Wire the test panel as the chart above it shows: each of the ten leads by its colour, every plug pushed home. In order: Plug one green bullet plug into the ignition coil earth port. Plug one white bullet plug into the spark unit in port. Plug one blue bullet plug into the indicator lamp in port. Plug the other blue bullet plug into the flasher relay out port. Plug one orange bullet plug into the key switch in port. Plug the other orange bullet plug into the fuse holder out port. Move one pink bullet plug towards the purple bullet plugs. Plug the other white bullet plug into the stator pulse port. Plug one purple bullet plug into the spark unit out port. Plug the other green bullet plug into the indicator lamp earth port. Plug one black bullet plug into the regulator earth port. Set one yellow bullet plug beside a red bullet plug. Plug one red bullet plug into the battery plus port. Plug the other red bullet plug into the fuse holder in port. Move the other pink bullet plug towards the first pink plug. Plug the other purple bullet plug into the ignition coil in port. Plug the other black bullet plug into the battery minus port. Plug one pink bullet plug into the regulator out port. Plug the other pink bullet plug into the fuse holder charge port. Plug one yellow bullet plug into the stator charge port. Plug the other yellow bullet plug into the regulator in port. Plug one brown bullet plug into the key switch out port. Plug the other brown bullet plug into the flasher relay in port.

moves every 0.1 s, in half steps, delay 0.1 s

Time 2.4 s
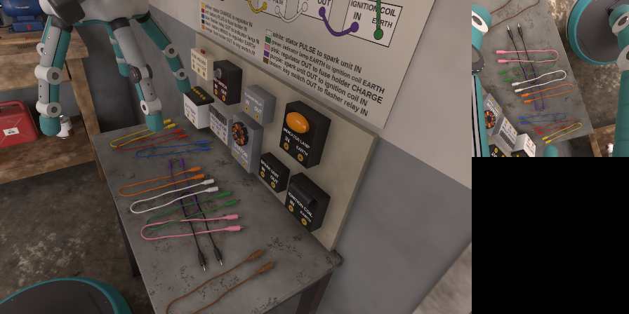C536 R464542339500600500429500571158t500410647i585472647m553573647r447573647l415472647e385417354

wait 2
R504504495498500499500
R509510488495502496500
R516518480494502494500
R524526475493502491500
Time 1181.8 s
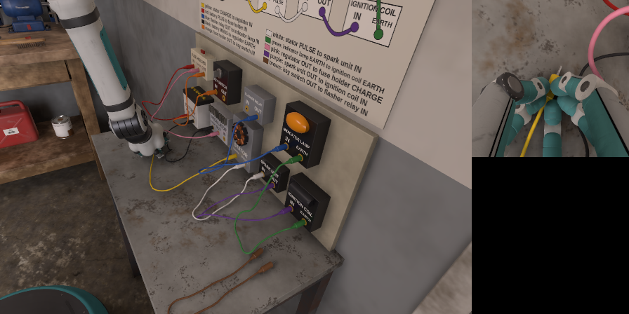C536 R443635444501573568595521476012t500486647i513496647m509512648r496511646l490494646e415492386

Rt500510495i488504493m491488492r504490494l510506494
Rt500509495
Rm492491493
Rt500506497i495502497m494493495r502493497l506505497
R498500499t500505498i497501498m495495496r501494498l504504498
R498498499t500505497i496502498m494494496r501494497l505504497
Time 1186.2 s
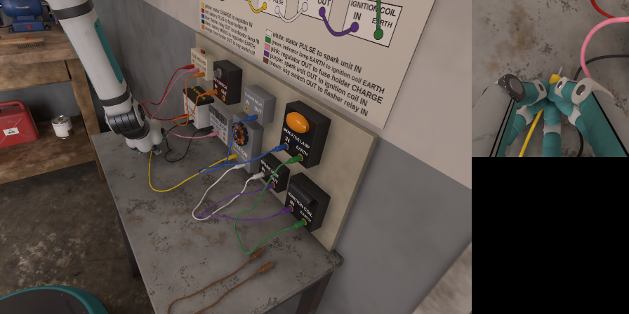C536 R442631443501573568594521475007t500488646i507497644m507509646r496510645l491495645e414488385

R505486470503514503500
R505482462505516504500
R506478460505518504500
R506480460505518504500
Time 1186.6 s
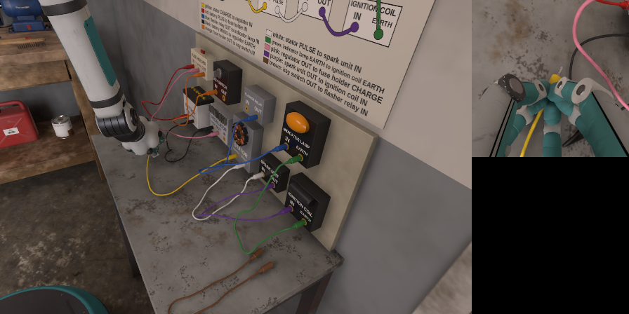C536 R443627436507571570591525466007t500488646i507497644m507509646r496510645l491495645e414485381

R511484464507518505500
R516484467508522507500
R518486473507524511500
R521486478507524511500
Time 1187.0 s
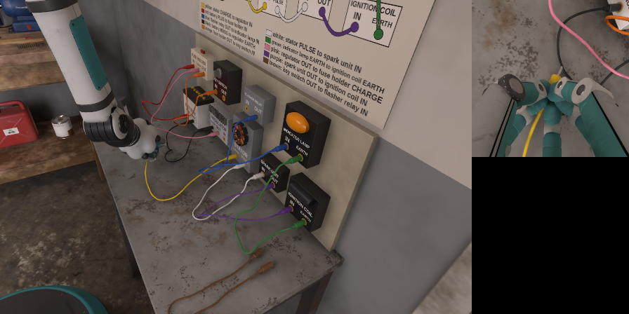C536 R446624428515568572583531453007t500488646i507497644m507509646r496510645l491495645e414483375

R521488476507524511500
R522488474507524511500
R524486475507524511500
R523486478509524512500
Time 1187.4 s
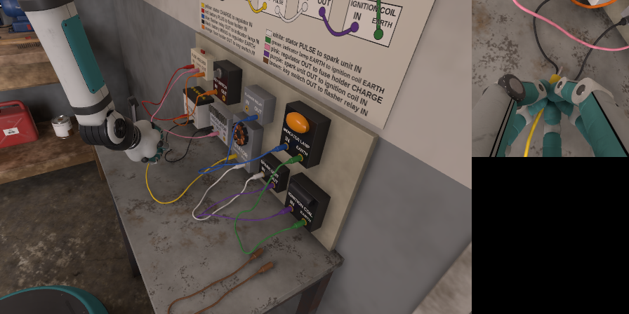C536 R452621423522566572570541441007t500488646i507497644m507509646r496510645l491495645e414481371

R526490488510524512500
R532496494510522512500
R534500500510520512500
R535500504512520515500
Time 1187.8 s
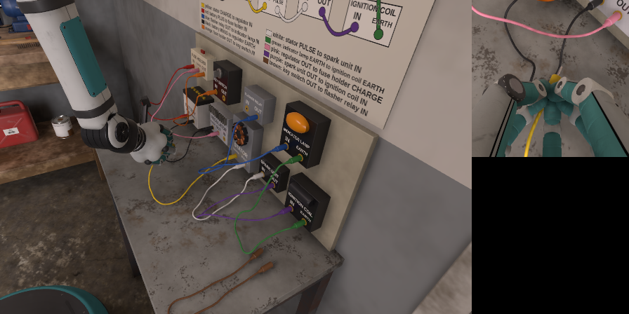C536 R458620421528563572555551434007t500488646i507497644m507509646r496510645l491495645e415482369

R534498506512522515500
R531498503512522513500
R531496503512520513500
R533498503512520513500
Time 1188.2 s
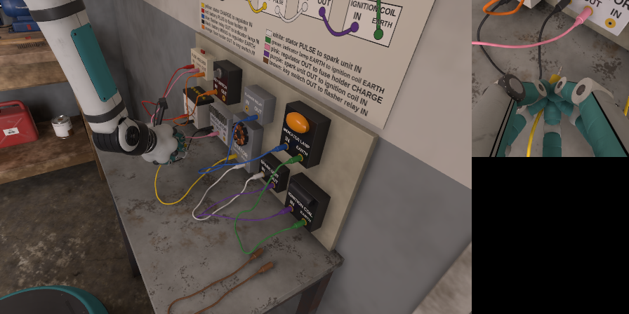C536 R466620422533560573537563432007t500488646i507497644m507509646r496510645l491495645e417484369

R535502510512518509500
R534506519511514506500
R534506523509512505500
R534506525509512503500
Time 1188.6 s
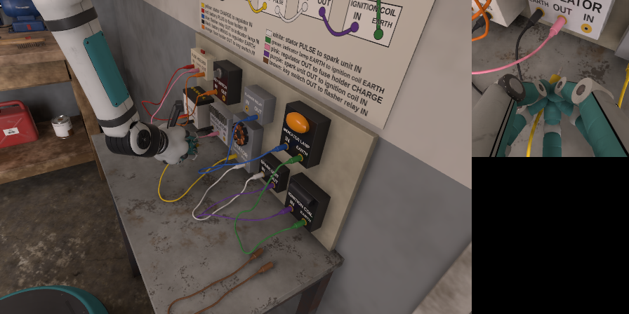C536 R474621425538556574524571434007t500488646i507497644m507509646r496510645l491495645e420488370

R534504525509512503500
R532504522508510503500
R533502520506508502500
R529500519
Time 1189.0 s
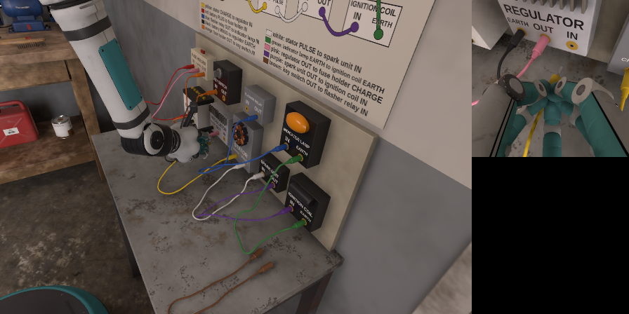C536 R482622431542553574517575436007t500488646i507497644m507509646r496510645l491495645e422493373

R522498514
R514500507500502500500
hold
hold
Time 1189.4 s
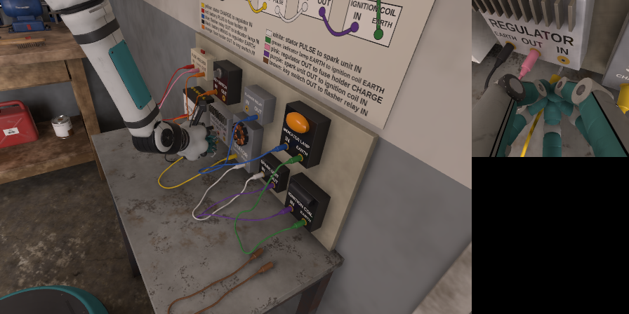C536 R487623433543552573516576437007t500488646i507497644m507509646r496510645l491495645e422496375

R500496500
hold
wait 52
R500498500
R501498503
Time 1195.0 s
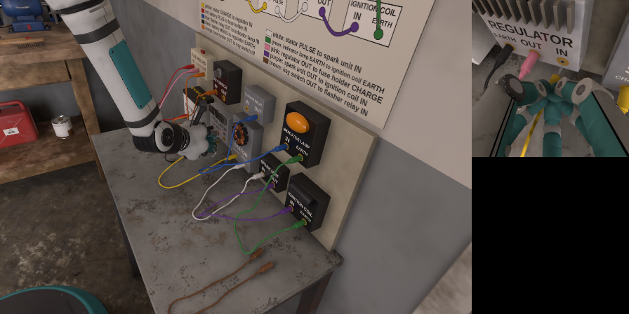C536 R487623434544552573516576437007t500488646i507497644m507509646r496510645l491495645e422496375

R502500505
hold
R500498500
hold
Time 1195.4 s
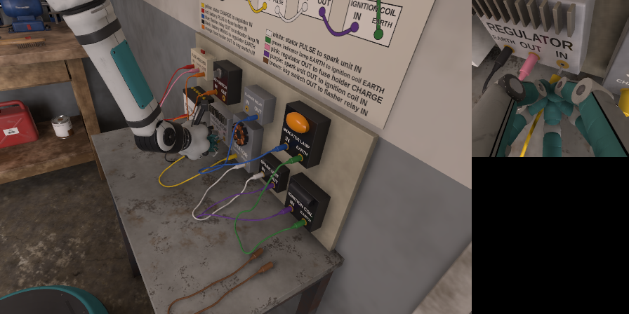C536 R488623435544552573516576437007t500488646i507497644m507509646r496510645l491495645e423496375

hold
R498498499
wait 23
R499496502
hold
R501498503
hold
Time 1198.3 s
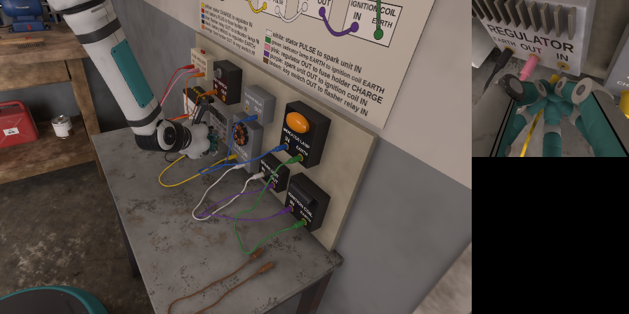C536 R488623435544552573516576437007t500488646i507497644m507509646r496510645l491495645e422496375

R500498500
R500496500
hold
R502498501
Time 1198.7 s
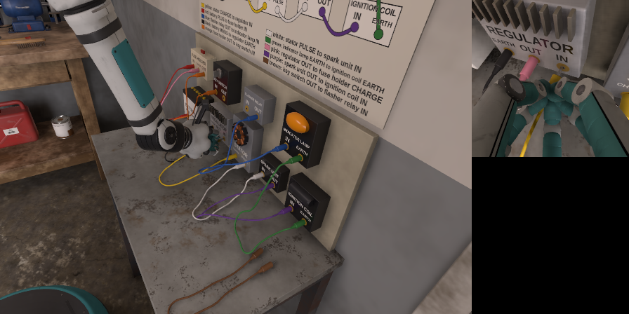C536 R488623435543552573516576437007t500488646i507497644m507509646r496510645l491495645e422496376

hold
R500498500
hold
hold
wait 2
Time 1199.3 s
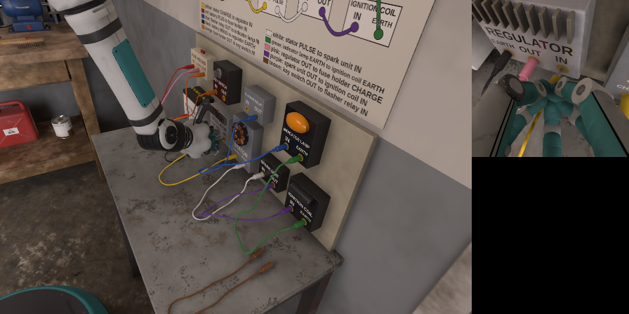C536 R489623436543552573516576437007t500488646i507497644m507509646r496510645l491495645e422496376

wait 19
R500498500
R502498501
R504498501
R504498501
R504498501
